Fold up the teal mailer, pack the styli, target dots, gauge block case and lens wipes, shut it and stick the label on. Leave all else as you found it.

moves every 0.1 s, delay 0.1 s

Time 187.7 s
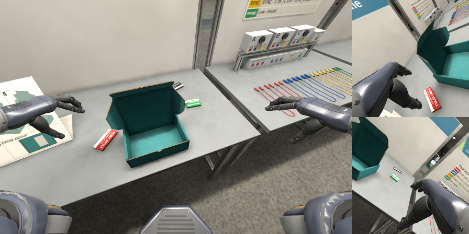C549 R578579309486594531460466585096t515488623i521605624m504607625r487607621l472602603e608605232 L412579311513594531461534414087t514505624i520407628m504401626r488398622l472400605e381604233 E500549

Ll500498499
Lt500501500
L500500499500500500500 B498503502
B494513509
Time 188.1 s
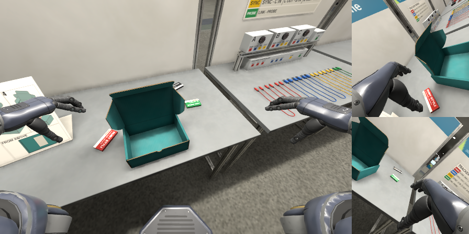C549 R578579309486594531460466585096t515488623i521605624m504607625r487607621l472602603e608605232 L413579310514594531460534415094t515509624i521402627m504398626r488397621l472398604e382604232 E500549

B487526517
B481538525
B477546531
L496500497 B475550534
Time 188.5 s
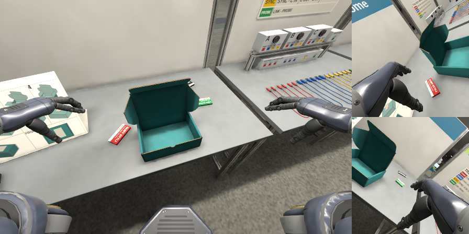C549 R577579309485594531460465585096t515488623i521605624m504607625r487607621l472602603e609605231 L412579309514594531460534415094t515509624i521402627m504398626r488397621l472398604e383604233 E500549

B475550533
B477545529
B482535524
B488523516
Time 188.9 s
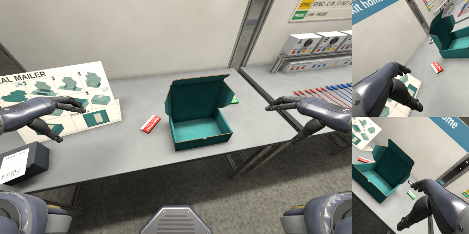C549 R578579309486594531460466585096t515488623i521605624m504607625r487607621l472602603e611605232 L413579310515594531460534415094t515509624i521402627m504398626r488397621l472398604e385604234 E500549

B495510507
hold
hold
hold
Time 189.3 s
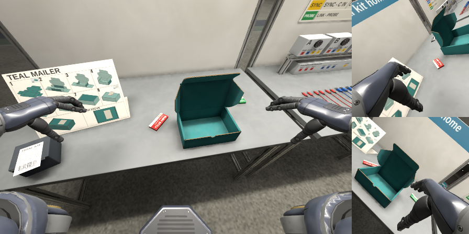C549 R578579309486594531460466585096t515488623i521605624m504607625r487607621l472602603e608605232 L414579310514594531460534415094t515509624i521402627m504398626r488397621l472398604e382604232 E500549

hold
hold
hold
hold
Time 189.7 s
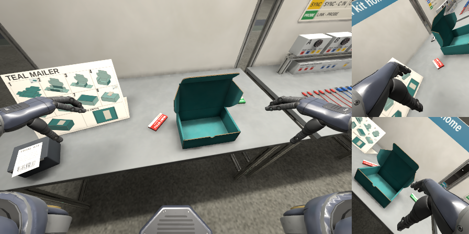C549 R578579309486594531460466585096t515488623i521605624m504607625r487607621l472602603e608605232 L413579310514594531460534415094t515509624i521402627m504398626r488397621l472398604e382604232 E500549

hold
Li500495499
Lt500501500i500494499
Lt500502499i500494498m500498499r500499500
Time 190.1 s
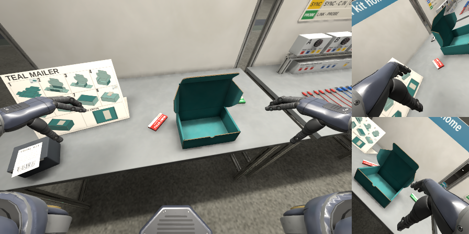C549 R578579309486594531460466585096t515488623i521605624m504607625r487607621l472602603e608605232 L413579310514594531460534415095t515509624i521400626m504398626r488397621l472398604e382604232 E500549

Lt500503499i500496499m500497500r500497500l500499499
Lm500497500r500496500l500498499
Lm500498500l500497499
hold
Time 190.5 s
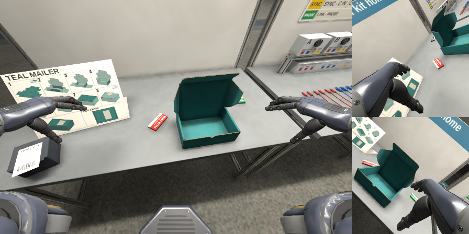C549 R578579309486594531460466585096t515488623i521605624m504607625r487607621l472602603e608605232 L413579310514594531460534415096t515511623i521395624m504394625r488394621l472396603e382604232 E500549

hold
hold
hold
L518509513501514504500t500491501i500508501m500507500r500507500l500506503
L536519528501529508500m500512500r500513500l500509504
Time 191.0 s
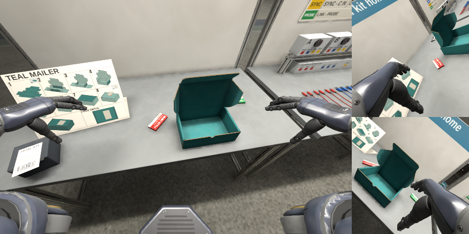C549 R578579309486594531460466585096t515488623i521605624m504607625r487607621l472602603e608605232 L414579310514594531458534416096t515512623i521395624m504394625r488393621l473398603e382604232 E500549

L543523535501534509500t500492501i500507501m500512500r500512500l500505502
L543522535502534509500t500494500i500505500m500505500r500505500l499501501e499492546
L544522533502534509500t500498500i500502500r500502500
L543522532502534509500t500493501i500503500m500501500
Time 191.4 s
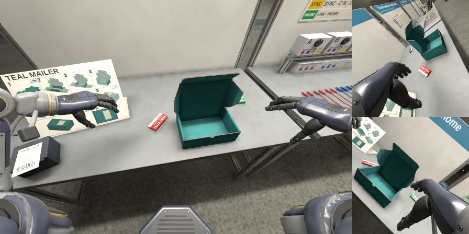C549 R578579309486594531460466585096t515488623i521605624m504607625r487607621l472602603e608605232 L433590325516596524418526449079t515500624i521406626m504406625r488406621l473407608e381602250 E500549

L543522533502534509500t500499500
L544522533502534509500t500493500i500503500m500502500
L544522533502534509500t500487500i500506501m500504500e523477558
L543522533502534509500t500502500i500500499m500501500e530474557
